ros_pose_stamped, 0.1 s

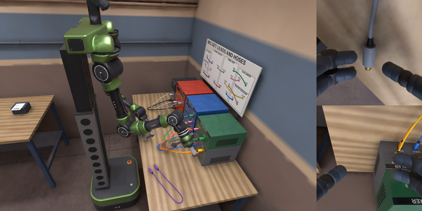R 496 -489 311, 36 7 -93, -18 98 0, 59, tips 0 -39 137, 12 38 138, -12 37 138. L 301 -69 31, -10 -13 -99, 80 -60 0, 30, tips 0 25 129, 12 -23 131, -12 -23 131. Base. Camera 144 -1079 1061, 20 80 -56, 98 -21 4
right_pose: {position: {x: 0.4958, y: -0.4891, z: 0.3107}, orientation: {x: -0.087, y: 0.978, z: 0.018, w: 0.187}}
right_gripper: {position: 0.0592}
right_thumb: {thumb_x: 0.0000, thumb_y: -0.0388, thumb_z: 0.1371}
right_index: {index_x: 0.0115, index_y: 0.0377, index_z: 0.1382}
right_middle: {middle_x: -0.0115, middle_y: 0.0375, middle_z: 0.1384}
left_pose: {position: {x: 0.3014, y: -0.0687, z: 0.0311}, orientation: {x: 0.892, y: 0.446, z: -0.072, w: 0.036}}
left_gripper: {position: 0.0303}
left_thumb: {thumb_x: 0.0000, thumb_y: 0.0245, thumb_z: 0.1291}
left_index: {index_x: 0.0115, index_y: -0.0228, index_z: 0.1307}
left_middle: {middle_x: -0.0115, middle_y: -0.0230, middle_z: 0.1306}
base: {forward: 0.0000, left: 0.0000, turn_left: 0.000}

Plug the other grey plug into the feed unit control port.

right_pose: {position: {x: 0.4957, y: -0.4891, z: 0.3107}, orientation: {x: -0.086, y: 0.978, z: 0.019, w: 0.187}}
right_gripper: {position: 0.0590}
right_thumb: {thumb_x: 0.0000, thumb_y: -0.0387, thumb_z: 0.1365}
right_index: {index_x: 0.0115, index_y: 0.0375, index_z: 0.1382}
right_middle: {middle_x: -0.0115, middle_y: 0.0374, middle_z: 0.1378}
left_pose: {position: {x: 0.3023, y: -0.0693, z: 0.0245}, orientation: {x: 0.890, y: 0.449, z: -0.072, w: 0.036}}
left_gripper: {position: 0.0304}
left_thumb: {thumb_x: 0.0000, thumb_y: 0.0246, thumb_z: 0.1290}
left_index: {index_x: 0.0115, index_y: -0.0233, index_z: 0.1306}
left_middle: {middle_x: -0.0115, middle_y: -0.0231, middle_z: 0.1305}
